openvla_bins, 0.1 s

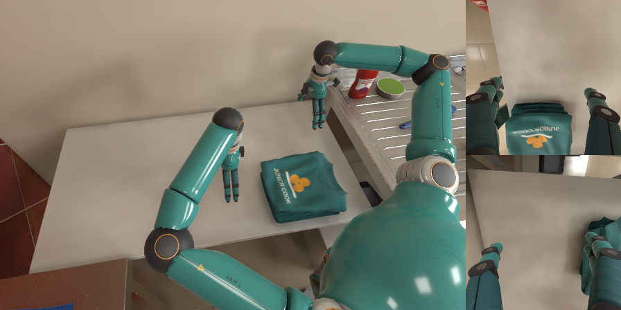R 278 -161 987, 0 60 80, 28 77 -58, 126, tips 0 -75 146, 12 74 146, -12 74 146. L -12 64 817, 0 60 80, -12 -79 60, 126, tips 0 75 145, 12 -73 147, -12 -74 147. Base. Camera 842, 0 -60 -80

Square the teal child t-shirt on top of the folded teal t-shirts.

128 128 128 128 128 128 255 128 128 128 128 128 128 128 128 128 126 125 125 128 128 128 255 128 128 128 128 128 128 128 128 128 128 128 128
